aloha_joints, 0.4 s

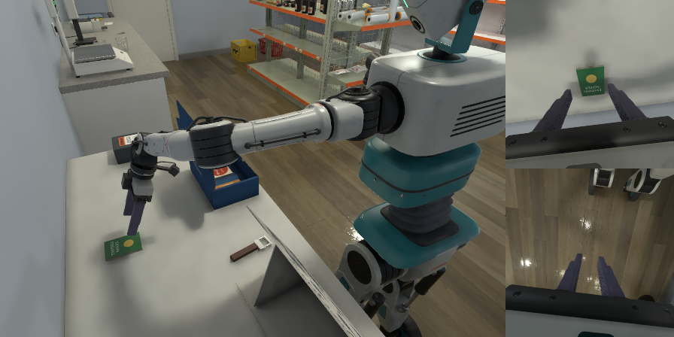R joints 83 42 -90 112 -96 89 -109, 410 -159 928, -1 -1 -100, 1 100 -1, 34. L joints 80 88 -104 71 73 -62 84, 336 760 868, -1 40 -92, -100 -2 0, 79. Torso joints 405. Base. Camera -416 687 1522, 75 -33 -58, -41 -91 -1
[1.404, 1.530, -1.823, 1.234, 1.266, -1.087, 1.465, 0.61, 1.447, 0.728, -1.562, 1.952, -1.675, 1.547, -1.909, 0.26, 0.405, 0.000, 0.000, 0.000]

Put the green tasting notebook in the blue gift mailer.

[1.342, 1.471, -1.844, 1.055, 1.441, -1.001, 1.293, 0.76, 1.447, 0.728, -1.562, 1.951, -1.675, 1.547, -1.909, 0.26, 0.405, 0.000, 0.000, 0.000]
